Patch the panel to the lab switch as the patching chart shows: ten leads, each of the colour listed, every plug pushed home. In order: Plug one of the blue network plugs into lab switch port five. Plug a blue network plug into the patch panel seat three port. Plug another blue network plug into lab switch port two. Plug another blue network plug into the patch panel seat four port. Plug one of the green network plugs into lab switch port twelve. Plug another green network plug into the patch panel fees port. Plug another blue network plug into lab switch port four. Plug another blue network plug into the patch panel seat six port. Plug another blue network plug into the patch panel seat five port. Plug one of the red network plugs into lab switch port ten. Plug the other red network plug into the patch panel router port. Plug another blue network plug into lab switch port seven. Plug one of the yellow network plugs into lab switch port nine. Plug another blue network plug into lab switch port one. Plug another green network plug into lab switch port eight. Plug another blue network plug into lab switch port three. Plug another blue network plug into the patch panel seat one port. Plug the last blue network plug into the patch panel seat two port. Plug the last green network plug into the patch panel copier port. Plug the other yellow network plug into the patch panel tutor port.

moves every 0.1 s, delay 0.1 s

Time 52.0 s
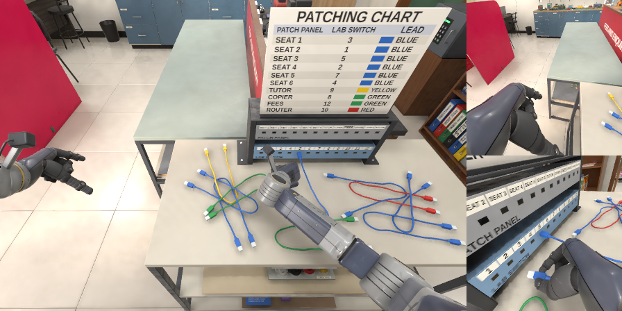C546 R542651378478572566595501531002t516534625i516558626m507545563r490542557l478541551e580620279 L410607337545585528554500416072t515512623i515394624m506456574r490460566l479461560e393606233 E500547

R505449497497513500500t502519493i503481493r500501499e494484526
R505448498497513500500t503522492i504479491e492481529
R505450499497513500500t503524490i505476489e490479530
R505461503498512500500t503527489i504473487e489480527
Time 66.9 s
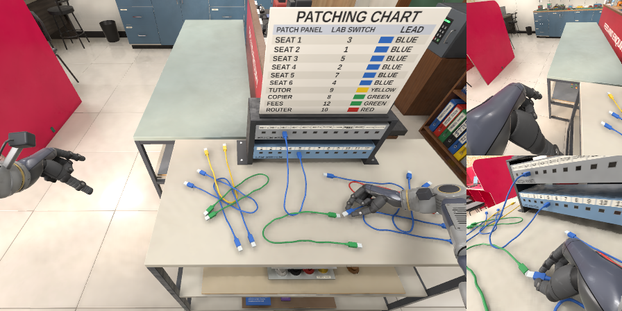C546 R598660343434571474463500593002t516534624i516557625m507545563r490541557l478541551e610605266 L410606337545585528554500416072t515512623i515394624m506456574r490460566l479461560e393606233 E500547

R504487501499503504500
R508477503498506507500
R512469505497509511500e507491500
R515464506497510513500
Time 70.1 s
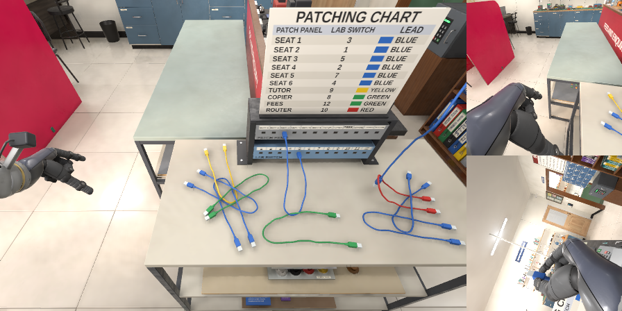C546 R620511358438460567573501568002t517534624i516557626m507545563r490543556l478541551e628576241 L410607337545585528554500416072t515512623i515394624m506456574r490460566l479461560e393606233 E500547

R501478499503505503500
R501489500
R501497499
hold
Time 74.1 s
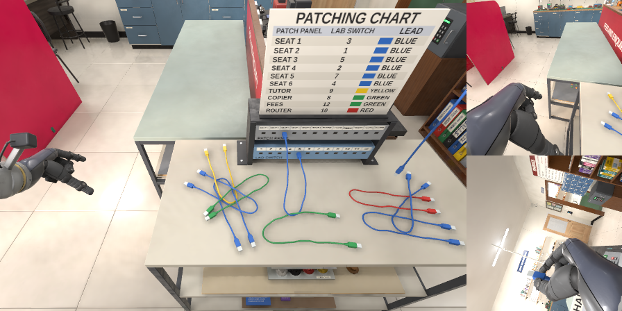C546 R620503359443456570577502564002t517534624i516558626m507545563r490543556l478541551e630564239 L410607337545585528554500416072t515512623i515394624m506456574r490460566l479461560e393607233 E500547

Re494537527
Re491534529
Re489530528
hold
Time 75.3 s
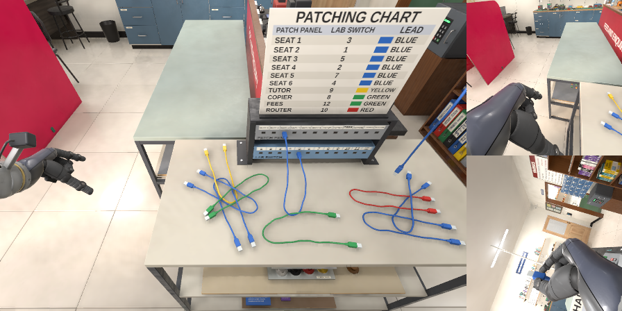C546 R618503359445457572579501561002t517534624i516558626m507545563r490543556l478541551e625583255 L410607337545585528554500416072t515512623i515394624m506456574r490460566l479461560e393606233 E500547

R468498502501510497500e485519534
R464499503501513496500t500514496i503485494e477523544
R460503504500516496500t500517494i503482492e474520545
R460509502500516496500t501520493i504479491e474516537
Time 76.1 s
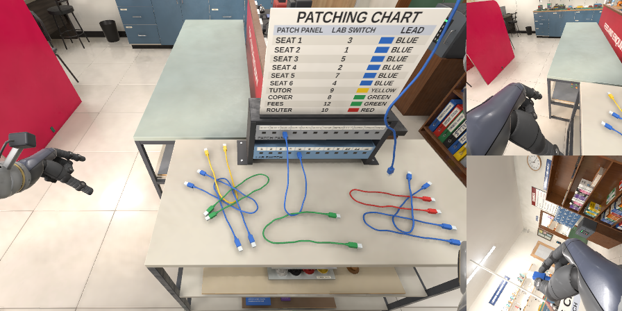C546 R592514362468466588595493531002t516534624i517557625m507545563r490543556l478541551e610598278 L410607337545585528554500416072t515512623i515394624m506456574r490460566l479461560e393606233 E500547

R486548499490504496500t503527488i505472486e486526487
R486547499490504496500e484525486
R486547500490504497500t503528488e482524487
R485548501490504497500e481523486
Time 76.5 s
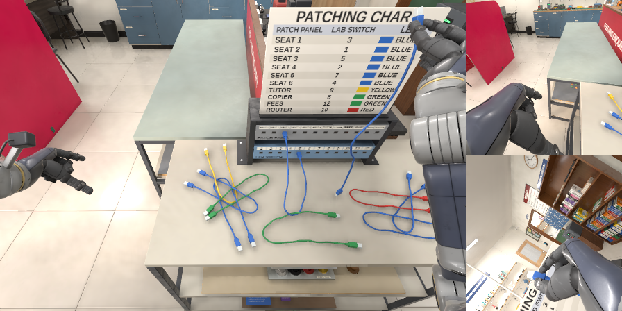C546 R585535362473481594596491526001t516534624i516557625m507545563r490543556l478541551e603609272 L410607337545585528554500416072t515512623i515394624m506456574r490460566l479461560e393606233 E500547

R485548501490504497500t502521492i504478490m500500499l500501500e480523485
R485547501490504497500t501513496i502486495e479520487
R483546502489504497500t501512496i502487495e481517490
R480544502488504497500e482513496
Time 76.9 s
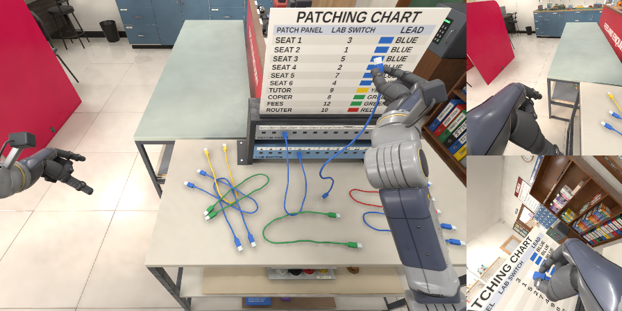C546 R579557363479497598597490521002t516534624i516557625m507545562r490543556l478542551e594619266 L410607337545585528554500416072t515512623i515394624m506456574r490460566l479461560e393606233 E500547

R476541502487505497500e484508503
R473540503486505497500e486504509
R471540503486505497500t502516495i503484494e487502513
R470541503486506497500t502515495i503485494e487500517
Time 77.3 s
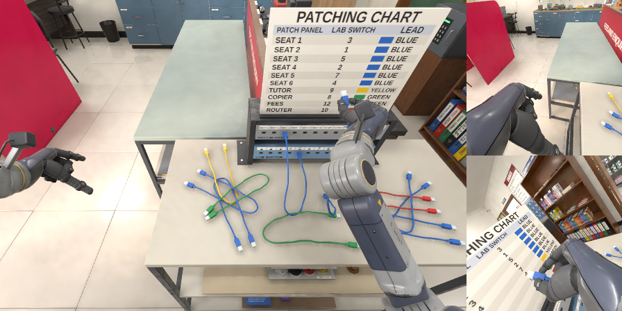C546 R568577364486517598598489516002t516533624i516557625m507545562r490543556l478542551e587623266 L410607337545585528554500416072t515512623i515394624m506456574r490460566l479461560e393606233 E500547

R470540504485506497500t502516495i503484494e486498521
R470539505485505498500t501515495i502485494e485496523
R469539505485505499500t502516495i502484494e483494525
R469539505485506499500t502519493i503481492e481493526
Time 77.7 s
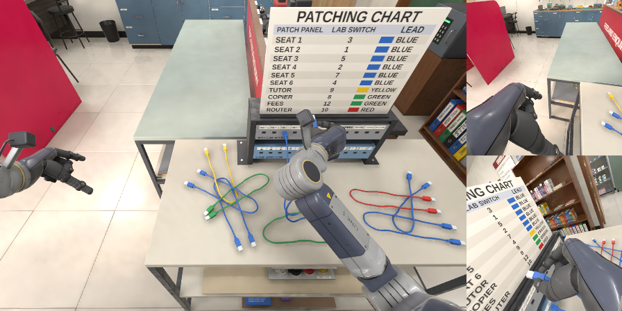C546 R555595366495539592599488510002t517533624i517557625m507545562r490543556l478542551e581623274 L410607337545585528554500416072t515512623i515394624m506456574r490460566l479461560e393606233 E500547

R470539506485506499500t502522492i503479491e478493524
R472540506486505499500t501519494i500481492e478494521
R475540506487504500500t503522492i497478490e479494517
R481538507488503500500t506524490i501476488e482496513
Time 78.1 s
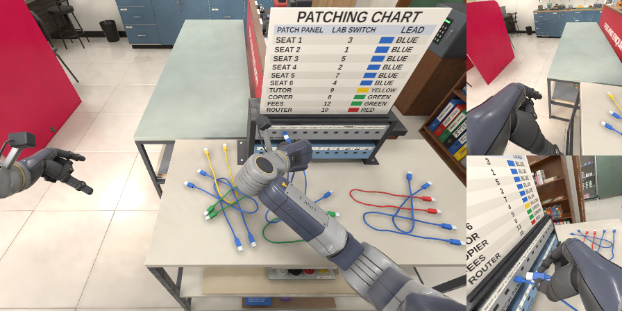C546 R542614368504557582599488504002t515534624i516557625m507545562r490543556l478542551e572620284 L411607337545585528554500416072t515512623i515394624m506456574r490460566l479461560e393606233 E500547

R488536507490502500500t505527488i505474487e486498507
R494535508492501500500t505529488i504473486e491499503
R499534510494500501500t504528488e495500501
R502533512495500501500e496500501
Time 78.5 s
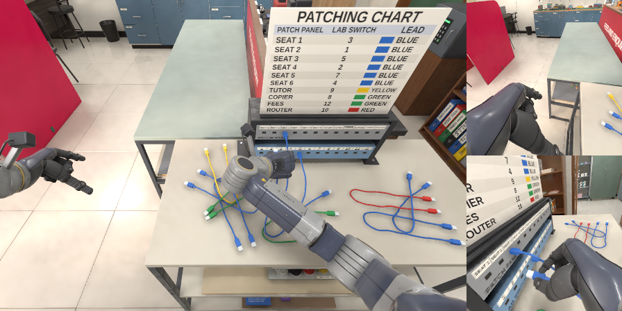C546 R537631372507568573599488502002t518534624i516556625m507545562r490543556l478542551e565619288 L411607337545585528554500416072t515512623i515394624m506456574r490460566l479461560e393606233 E500547

R502532514497500500500e495498503
R501529517498499500500
R500525519t499529487i505472486
R500517518
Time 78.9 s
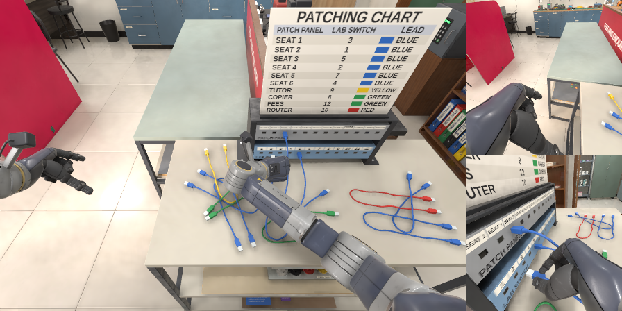C546 R537645379506571570599488503001t519534624i516556625m507545562r490543556l478542551e563618289 L411607337545585528554500416072t515512623i515394624m506456574r490460566l479461560e393606233 E500547

R501510513
R501505506
Rt501527489i504474487
Rt501518494i502481492
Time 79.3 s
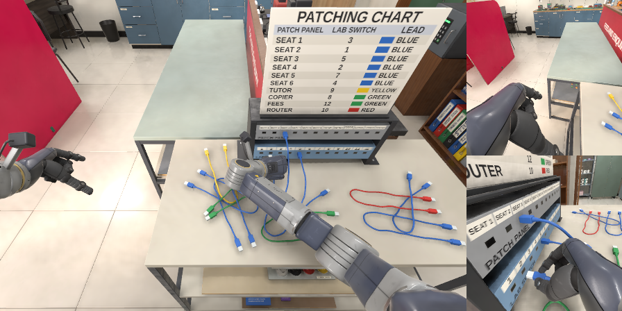C546 R537649384506571570599488504001t516535624i517557626m507545562r490543556l478542551e560616292 L411607337545585528554500416072t515512623i515394624m506456574r490460566l479461560e393606233 E500547

Rt501514496i502486495
hold
R501499500
hold
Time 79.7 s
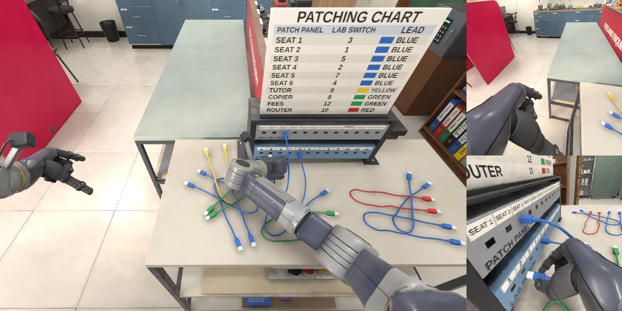C546 R537649384506572570599488504002t515534625i517557626m507545562r490543556l478542551e560616292 L411607337545585528554500416072t515512623i515394624m506456574r490460566l479461560e393606233 E500547

R501499499
hold
hold
R501498500498504504500
R502497501496507507500
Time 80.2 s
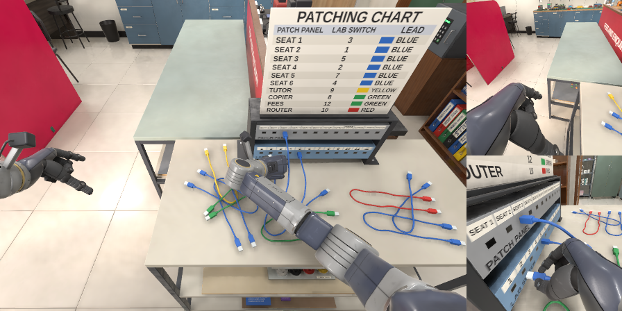C546 R537649384506571570599488504002t515534625i518557626m507545562r490543556l478542551e560616292 L411607337545585528554500416072t515512623i515394624m506456574r490460566l479461560e393606233 E500547

R501497502496508508500
R501497502496507508500
R501497502497504505500
R502498503
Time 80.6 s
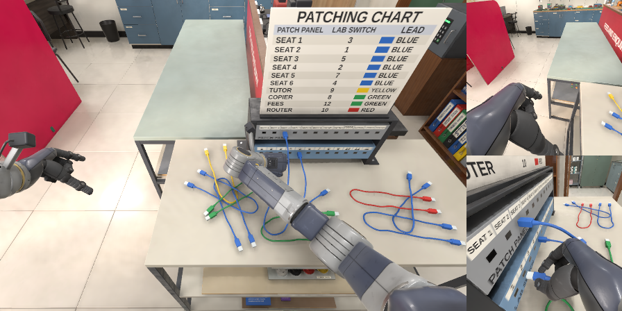C546 R537648385505576565600499493002t515534625i518557626m507545562r490543556l478542551e557613295 L411607337545585528554500416072t515512623i515394624m506456574r490460566l479461560e393606233 E500547

hold
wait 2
R501499499
hold
R503499500
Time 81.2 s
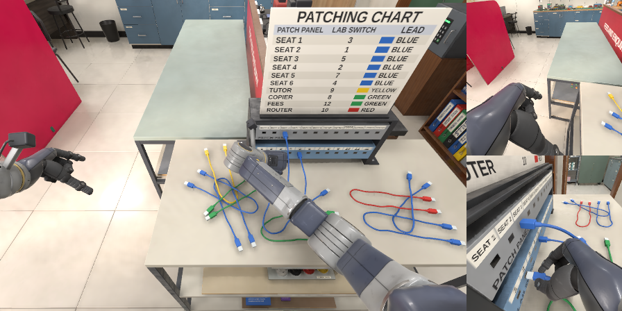C546 R537648386505577564600501492002t515534625i518557626m507545562r490543556l478542551e556612296 L411607337545585528554500416072t515512623i515394624m506456574r490460566l479461560e393606233 E500547

hold
hold
hold
R500500498500502502500
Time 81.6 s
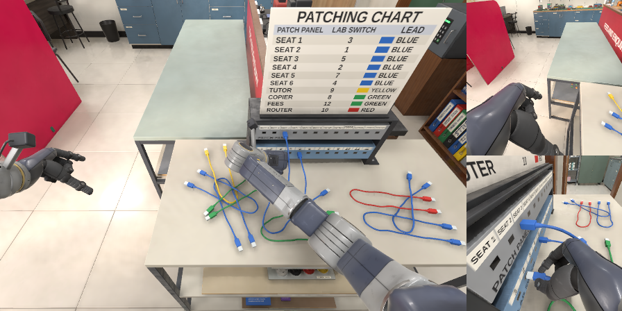C546 R538648387505577564600501492002t515534625i518557626m507545562r490543556l478542551e557612296 L411607337545585528554500416072t515512623i515394624m506456574r490460566l479461560e393606233 E500547

R499500498500504504500
R500499499500503503500
hold
hold
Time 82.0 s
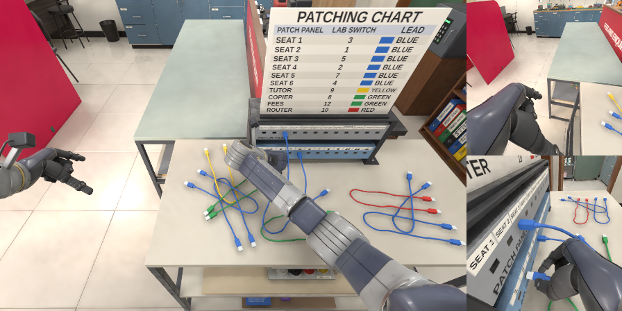C546 R537648386504577564599504488002t515534625i518557626m507545562r490543556l478542551e556612297 L411607337545585528554500416072t515512623i515394624m506456574r490460566l479461560e393606233 E500547

R501499500
hold
R500499501
R500499502
hold
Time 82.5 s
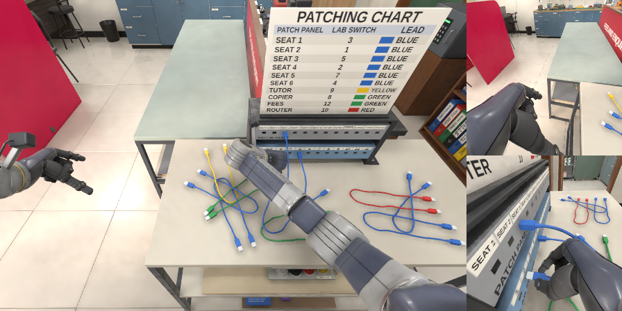C546 R537648387504577563599504488002t515534625i518557626m507545562r490543556l478542551e555611297 L411607337545585528554500416072t515512623i515394624m506456574r490460566l479461560e393606233 E500547

hold
hold
R501500500502501501500
R500500501503502502500
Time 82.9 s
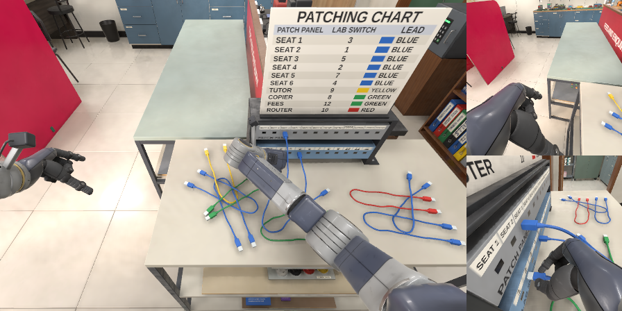C546 R537647387504577563599504488002t515534624i518557626m507545562r490543556l478542551e555611298 L411607337545585528554500416072t515512623i515394624m506456574r490460566l479461560e393606233 E500547

R499500502
R500499503
Rt502517494i501482493m500500501
Rt503520493i502479491
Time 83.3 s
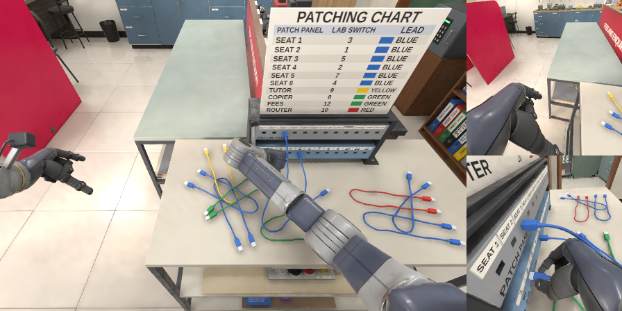C546 R537648389504576565599506486002t514534624i518558626m507545562r490543556l478542551e554611298 L411607337545585528554500416072t515512623i515394624m506456574r490460566l479461560e393606233 E500547

R500500500t504523492i504477490
Rt504520493i504479492
Rt504522492i504476490
R500499500
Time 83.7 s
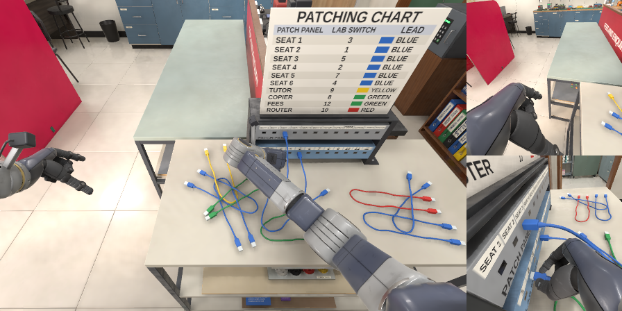C546 R537648389504576565599506486001t514535624i516558626m507545563r490543556l478542551e554610298 L411607337545585528554500416072t515512623i515394624m506456574r490460566l479461560e393606233 E500547

R499499503t505532485i506467482
R498499505t506536481i507463478
R499499508t507539478i508460474
R499499510t507538479
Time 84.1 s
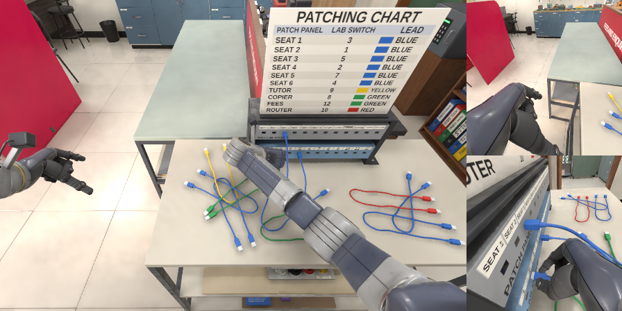C546 R536648390505576565599506486001t513536624i516558626m507545563r490543556l478542551e553610299 L410607337545585528554500416072t515512623i515394624m506456574r490460566l479461560e393606233 E500547

R499500508t508537480
hold
R501500499
R502500495
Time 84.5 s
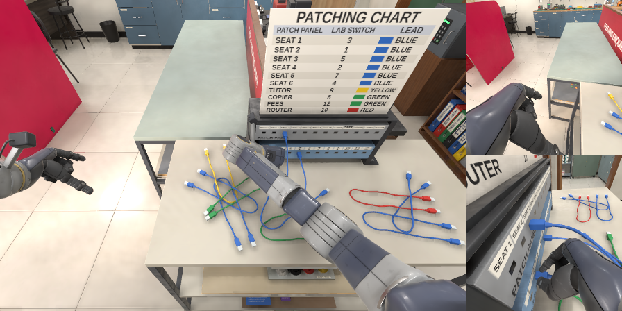C546 R536648392505576565599506486000t512538623i516559626m507545563r490543556l478542551e552608301 L410607337545585528554500416072t515512623i515394624m506456574r490460566l479461560e393606234 E500547

R502500495i509457473
Rt507533483i508460476
Rt506530486i507463480m500500499
Rt506531485i507462479
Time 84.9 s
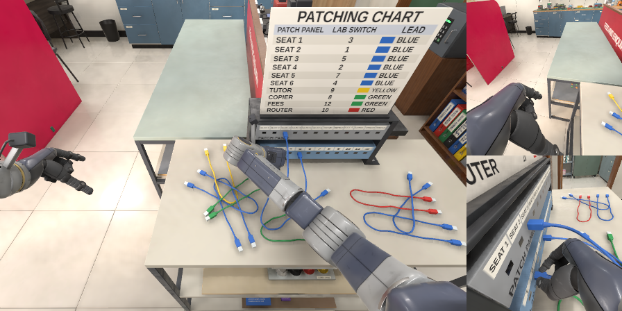C546 R537648390504575565599506487000t514537623i516559626m507545563r490543556l478542551e553610298 L411607337545585528554500416072t515512623i515394624m506456574r490460566l479461560e393606233 E500547

Rt505526489i506469485 L500499499t500496501i500504501
Rt501510497i501489497m500500501 L497500503501500499500t500488501i500511501
Rt500500499i500502500m500500501 L493502507502500498500i500512501
Rt500499499i500503500 L486505514503499496500t500487500i500513500
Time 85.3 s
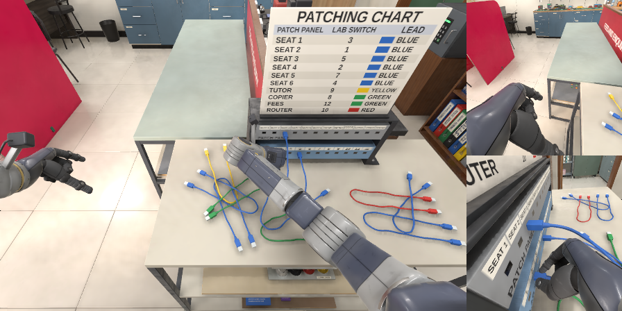C546 R537648390504575566599506487001t514535624i516558626m507545562r490543556l478542551e553610299 L410607337545584529554500416064t515507624i515400625m506456574r490460566l479461560e393606233 E500547

R501500497t500498499i500504499 L480508521503499494500t500488500i500513500
R501497496t500497500i500504500 L476510526504499493500t500486500i500513500
R502493494t500494500i499506499m500498503r500498504l500498503 L474510528505499493500t500486500i500513500e498499515
R502485489t501495501i499504500m500499504r500499504l501497505 L475510527505499494500t500488500i500512500e497498516
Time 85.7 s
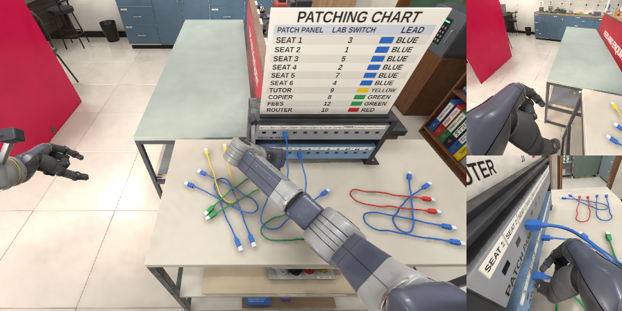C546 R537647389504576565599506487006t514532623i516563626m507545563r490543556l478542551e554610298 L402610347552579533554499416039t515491624i516417625m506456574r490460566l479461560e394607238 E500547

R502477484500498500500i499502500m500499508r500498507l500499503e512504496 L477509524505499495500t500490500i500511500e498499516
R503470480500496500500r500500504l501498503e515505495 L484506517504499496500t500492500i500504500
R503466479499495500500i500499500m500500503r500500503l501498503e514504495 L490503510502499497500t500498500i500503500
R502465479499494499500m499500502r500500502e512503496 L496501504t500497500i499502500
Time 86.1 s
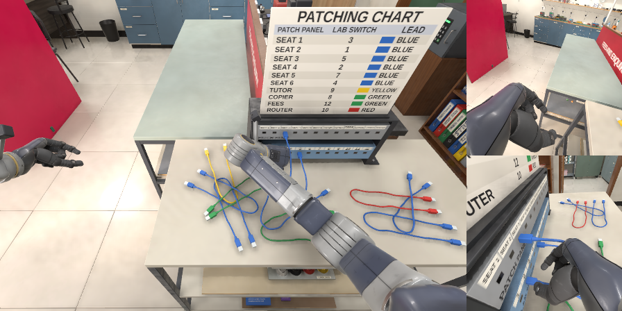C546 R537638383502576565599506490012t514527624i515567626m507543570r490541562l478540555e559612296 L392614357558572538555500416019t515477624i516430625m506456574r490460566l479461560e393606243 E500547

R502465480499493499500t500499500i500500499m499500502r500500502l500500502e511502497 L499500500501499500500t500494499i500508499m500500499r500500499l500500499
R505467480499491499500r500500502e513502496 L501499499t500498500i500501500m500500501
R509470479499490500500t501498500i500502500m500500502r500500502e516503493 Li500499500m500500501
R518476478499488500500r500499501l500501501e521506487
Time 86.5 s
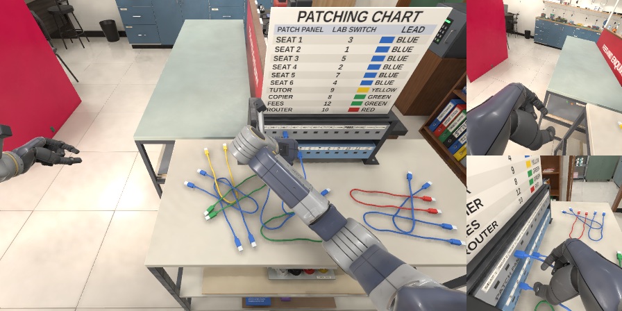C546 R538623375496577564600505501013t514527624i515566625m506543573r490541565l479538558e565614294 L390614359559571539556500417012t515473624i515435625m506457574r490460566l478461559e393606245 E500547

R527482478498486499500
R534488479498484498500
R538492479498483498500
R539494479498483499500e525513461
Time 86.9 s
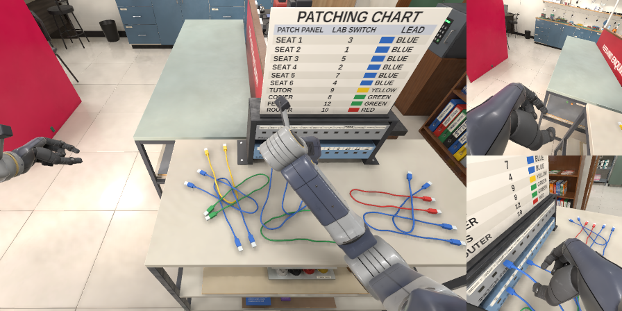C546 R548615365484579560598504522015t515525624i515568625m506543574r490540566l478539559e576618285 L390615359559571539556500417015t515474624i515432625m506457575r490460566l478461559e393607245 E500547

R539494478498483499500e520512461
R538495478498482498500e514511462
R537495479499482498500e510508465
R537494480499482498500e509505468
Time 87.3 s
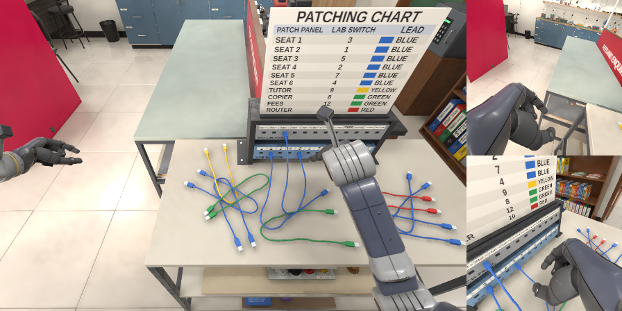C546 R562613357472580552590503544015t515525624i515568625m506543574r490540566l478539559e584624268 L390615359559571539556500417015t515474624i515432625m506456575r490460566l478461559e393607245 E500547

R538495479499482497500e508502473
R538494478499482497500
R538493478498482498500
R536493480499483498500
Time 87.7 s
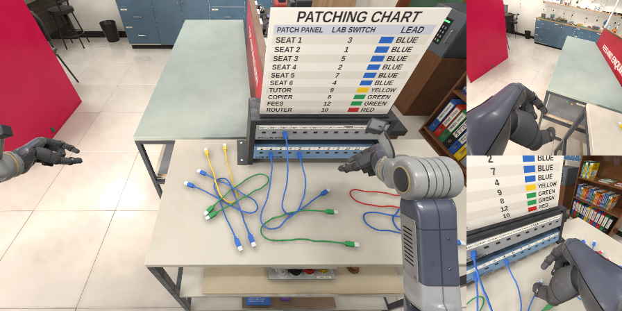C546 R580610347461583540573501569015t515525624i515568625m506543574r490540566l478539559e588625255 L390615359559571539556500417015t515474624i515432625m506456575r490460566l478461559e393607245 E500547

R532494482499485498500
R525496486499488498500
R516498491500492499500
R508499496
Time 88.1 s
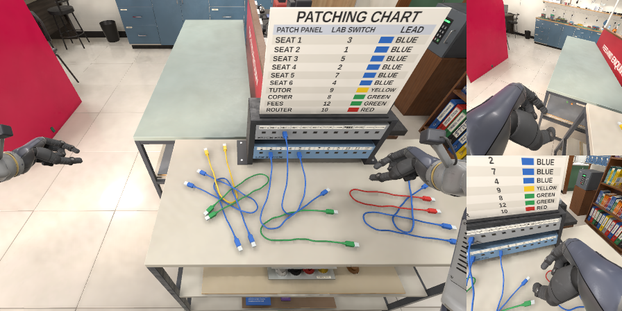C546 R593607339455585529555500583015t515525624i515568625m506543574r490540566l478539559e594623251 L390614359559571539556500417015t515474624i515432625m506456575r490460566l478461559e393607245 E500547

R502499498500499500500
hold
hold
hold
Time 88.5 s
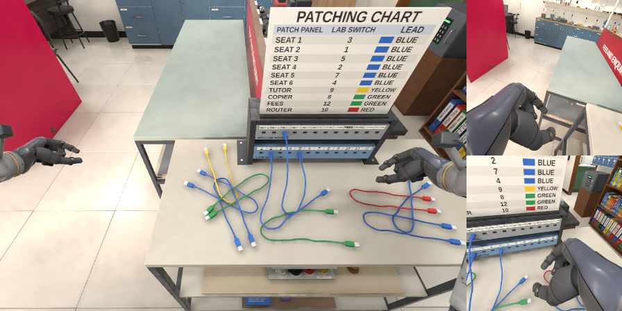C546 R595607338455585528552500585015t515525624i515568625m506543574r490540566l478539559e595622250 L390615359559571539556500417015t515474624i515432625m506456575r490460566l478461559e393607245 E500547

hold
hold
R500500499
hold
R500500499
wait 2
B500498500
B500494500
B500488500
B499482500
